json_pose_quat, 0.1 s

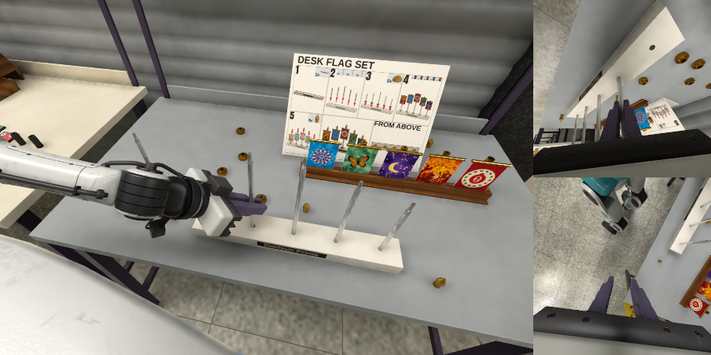R 300 -361 338, 0 1 -100, 87 50 0, 38. L 425 187 106, 62 -36 -70, 51 86 1, 9. Base. Head 25 48. Camera 141 33 557, 61 28 -74, 42 -91 0
{"right": {"position": [0.300, -0.361, 0.338], "rotation": [0.001, -0.502, -0.865, -0.003], "gripper": 0.038}, "left": {"position": [0.425, 0.187, 0.106], "rotation": [0.377, 0.247, 0.887, -0.098], "gripper": 0.009}, "base": [0.000, 0.000, 0.000], "head": [0.436, 0.836]}

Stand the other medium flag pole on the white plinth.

{"left": {"position": [0.421, 0.187, 0.102], "rotation": [0.371, 0.245, 0.890, -0.101], "gripper": 0.000}, "head": [0.433, 0.835]}
